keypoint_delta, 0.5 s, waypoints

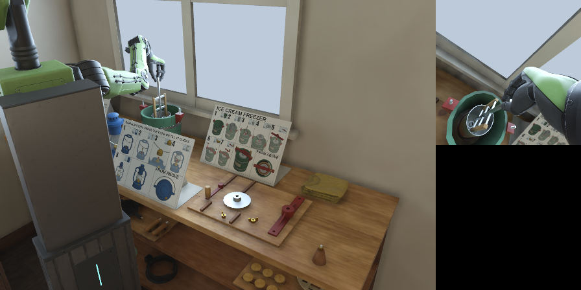R -317 529 1784, 4 100 0, 61 -2 79, 2, tips 16 36 124, 23 51 124, 6 55 125, -10 43 56. Base. Camera 918, -1 46 89, 100 2 0

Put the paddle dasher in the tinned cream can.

R500565499502500504498500495t499512496i500500500m499489495r500500500 B500500500
